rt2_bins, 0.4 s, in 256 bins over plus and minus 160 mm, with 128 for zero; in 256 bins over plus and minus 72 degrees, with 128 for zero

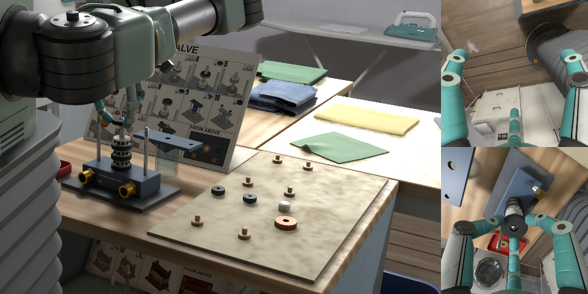R 515 -139 1025, 0 0 -100, -92 38 0, 38, tips 0 -27 146, 24 14 147, -23 13 146. L 360 276 1176, 0 0 -100, 0 -100 0, 142, tips 0 82 147, 71 -41 147, -71 -41 147. Base. Camera -762 -519 1429, 94 12 -33, 15 -99 7

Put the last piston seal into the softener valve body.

0 128 128 126 128 128 128 214 128 128 128 128 128 128 128 128 128 128 128 128 128 128 128 0 128 128 128 128 128 128 128 128 128 128 128 128
